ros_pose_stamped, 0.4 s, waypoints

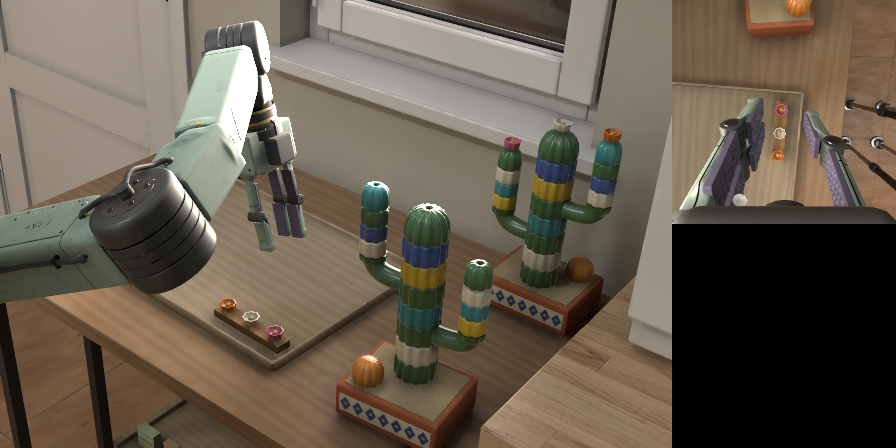R 596 -201 205, 1 -27 -96, -100 -4 1, 39. Base. Camera -208 -955 860, 67 54 -50, 64 -77 3
pose: {position: {x: 0.5960, y: -0.2013, z: 0.2053}, orientation: {x: 0.716, y: -0.685, z: 0.096, w: 0.096}}
gripper: {position: 0.0390}
base: {forward: 0.0000, left: 0.0000, turn_left: 0.000}

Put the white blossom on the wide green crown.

pose: {position: {x: 0.6010, y: -0.1403, z: 0.0783}, orientation: {x: 0.536, y: -0.834, z: 0.070, w: 0.112}}
